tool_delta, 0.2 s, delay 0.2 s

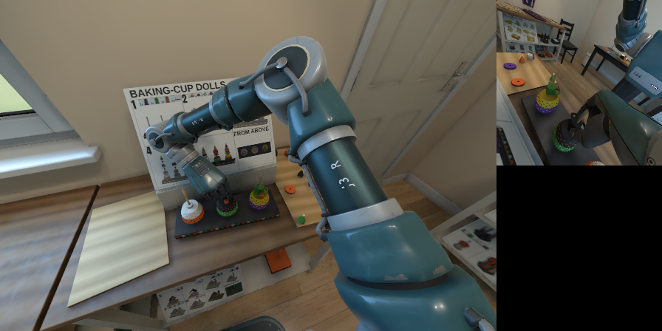R -72 402 307, 24 97 8, 70 -12 -70, 10, tips 15 29 124, 15 64 125, 7 44 66, -10 42 59, -21 41 54. Base. Head -14 43. Camera 1281, 0 69 73, 100 0 0

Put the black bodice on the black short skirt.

R499499502500500500490t500504499i500497500m500500501r500499501l500500500
